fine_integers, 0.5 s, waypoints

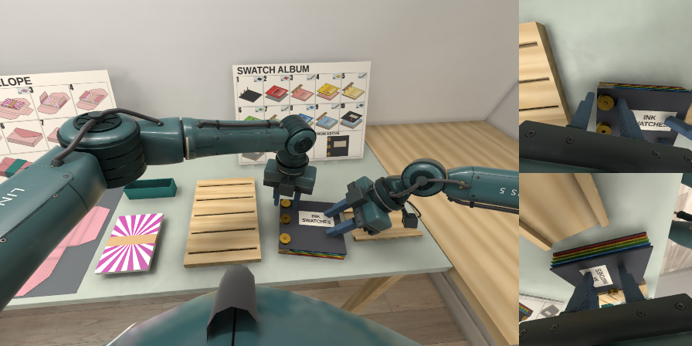R 375 -201 44, 11 57 -81, -98 19 0, 40. L 445 -103 42, 0 0 -100, -34 -94 0, 36. Base. Head -5 45. Camera 109 -6 490, 70 -6 -71, -8 -100 0
37535,-20081,4442,-16622,20080,5344,4013,44469,-10332,4178,-30910,5488,3,3633,0,0,0,-848,7859

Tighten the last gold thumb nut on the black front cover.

37469,-20211,3875,-16729,20127,5308,4027,43852,-10267,6394,-31218,-3343,-86,3638,3,-1,0,-838,7856
